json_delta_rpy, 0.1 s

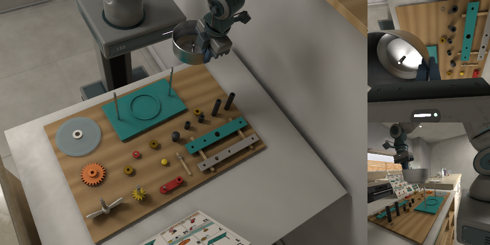R 461 98 272, -10 0 -100, 100 2 -10, 4. Base. Camera 927 -333 954, -38 33 -87, 50 86 11

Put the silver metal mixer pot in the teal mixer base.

{"arm": {"position": {"x": 0.9, "y": -19.5, "z": -0.1}, "rotation": {"roll": 0.2, "pitch": 0.1, "yaw": 0.0}, "grip": 0.00}}
